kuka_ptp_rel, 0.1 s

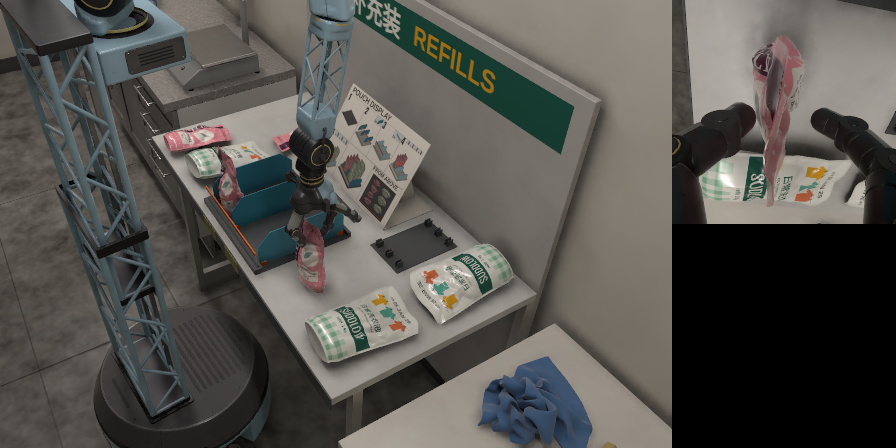R joints 47 71 -8 117 -49 -11 -3, 325 -386 179, 0 1 -100, 100 3 0, 46, tips 0 -36 176, 30 123 158, 0 33 178, -30 124 157. Torso joints 990. Camera -361 -1431 1301, 44 61 -66, 81 -59 0

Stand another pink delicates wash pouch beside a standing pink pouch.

PTP_REL {A1 0.08, A2 -0.01, A3 0.03, A4 -0.01, A5 -0.06, A6 0.02, A7 -0.02}
GRIP(45.9)
